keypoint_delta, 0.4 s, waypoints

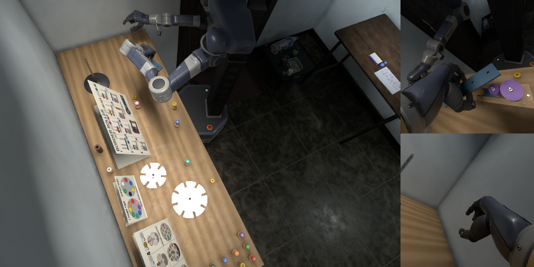R -284 1222 1138, -77 64 -4, -64 -77 -4, 25, tips 15 19 124, 15 75 126, 7 44 74, -10 40 66, -22 39 60. L -143 1213 883, 0 100 0, -57 0 -82, 19, tips 17 -23 107, 17 -69 107, 7 -45 63, -10 -43 56, -22 -42 51. Base. Camera 1393, 12 93 35, 99 -13 0

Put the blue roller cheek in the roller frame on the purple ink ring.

R500500500497496500503503501t500501500i500500500m500500500l500500500 L531507493505499516498499481t500491497i501510496m500500500r500500500l500500500 B500500500
